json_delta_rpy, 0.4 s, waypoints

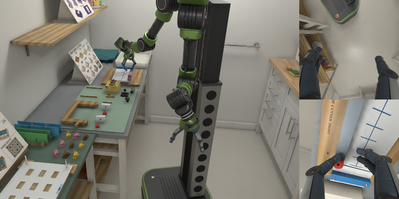R 267 -719 88, 0 0 -100, 99 17 0, 38, tips 0 -29 145, 12 26 146, -12 26 147. L 136 487 168, 0 -6 -100, -78 62 -4, 126, tips 0 75 145, 12 -74 147, -12 -74 147. Base. Camera 522 1501 949, -17 -87 -46, -98 18 3

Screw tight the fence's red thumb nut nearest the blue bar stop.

{"right": {"position": {"x": 18.5, "y": -21.7, "z": 0.1}, "rotation": {"roll": 0.2, "pitch": -0.1, "yaw": 0.4}, "grip": 0.27, "thumb": {"thumb_x": 0.0, "thumb_y": 2.2, "thumb_z": -0.6}, "index": {"index_x": 0.0, "index_y": 0.5, "index_z": 0.0}, "middle": {"middle_x": 0.0, "middle_y": -0.2, "middle_z": 0.0}}, "left": {"position": {"x": 0.7, "y": -0.2, "z": 0.0}}, "base": {"forward": 0.1, "left": 0.1, "turn_left": 0.0}}
